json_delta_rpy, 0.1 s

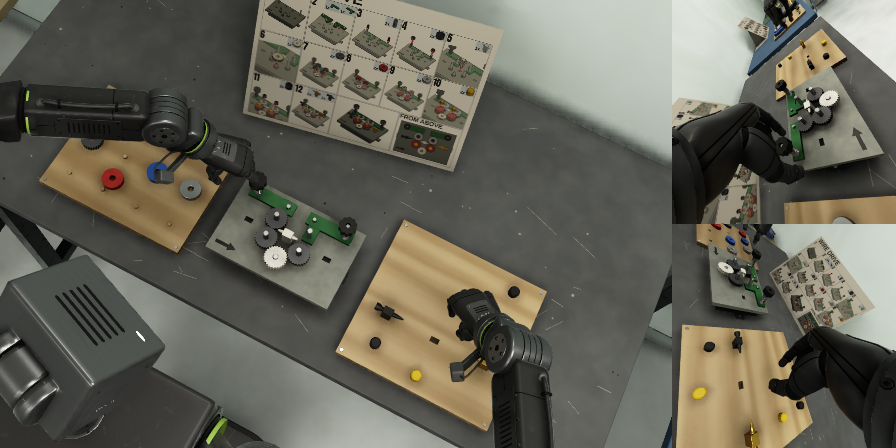R 449 -363 147, 0 0 -100, 71 70 0, 11, tips 13 23 104, 13 56 106, 5 36 63, -8 34 55, -18 33 50. L 497 67 127, 1 -3 -100, -34 94 -3, 31, tips 13 -9 104, 12 -70 105, 5 -36 62, -9 -34 55, -18 -33 50. Base. Camera 34 -251 1396, 35 10 -93, 46 -89 8

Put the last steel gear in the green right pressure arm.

{"left": {"position": {"x": -0.4, "y": 22.8, "z": -0.6}, "rotation": {"roll": 0.2, "pitch": 0.0, "yaw": 0.3}}}
